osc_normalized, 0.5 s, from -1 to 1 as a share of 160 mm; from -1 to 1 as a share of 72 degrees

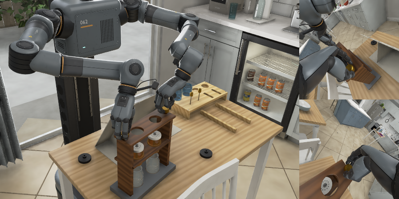R 592 -199 307, -1 0 -100, 52 -85 0, 22, tips 16 25 124, 25 63 124, 6 64 125, -14 43 56. L 554 27 305, 0 0 -100, 11 99 0, 21, tips 16 -27 124, 25 -63 124, 6 -64 124, -14 -43 56. Base. Camera 1259 -703 937, -64 58 -51, 66 75 3

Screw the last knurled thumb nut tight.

[0.000, 0.000, 0.000, 0.002, -0.001, -0.001, 0.42, -0.006, -0.091, 0.016, 0.000, 0.046, 0.008, 0.000, 0.064, 0.021, 0.000, 0.000, 0.000, 0.000, 0.000, 0.000, 0.000, 0.000, 0.000, 0.88, 0.000, 0.000, 0.000, 0.000, 0.000, 0.000, 0.000, 0.000, 0.000, 0.000, 0.000, 0.000, 0.000, 0.000, 0.000]
